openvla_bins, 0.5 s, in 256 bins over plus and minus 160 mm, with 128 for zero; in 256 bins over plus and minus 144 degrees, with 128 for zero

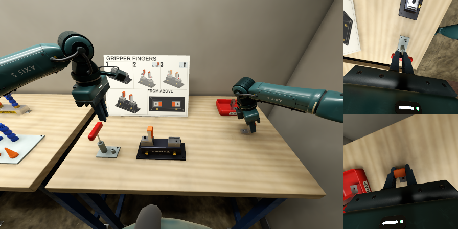R 353 56 616, 44 73 52, -13 63 -77, 24. L -225 3 460, 0 77 63, -3 63 -77, 9. Base. Head -8 39. Camera 470, 0 -78 -63

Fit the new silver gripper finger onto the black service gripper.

128 114 116 128 128 128 0 128 128 128 128 128 128 1 128 128 128 128 128
